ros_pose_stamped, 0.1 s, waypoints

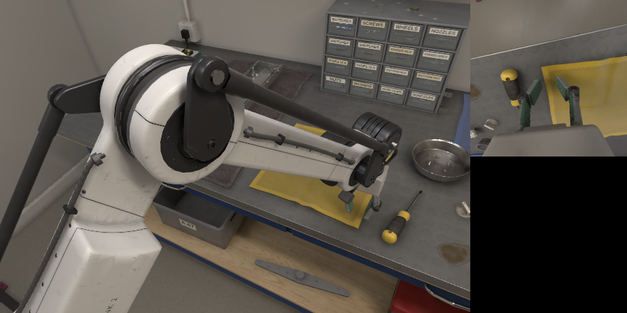R 708 -252 941, 0 0 -100, 3 100 0, 32. Camera 136 -323 1671, 58 43 -69, 50 -86 -11
pose: {position: {x: 0.7076, y: -0.2522, z: 0.9414}, orientation: {x: 0.016, y: 1.000, z: 0.000, w: 0.002}}
gripper: {position: 0.0315}

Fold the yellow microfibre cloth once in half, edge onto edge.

pose: {position: {x: 0.7863, y: -0.2569, z: 0.9757}, orientation: {x: 0.018, y: 1.000, z: -0.001, w: 0.002}}
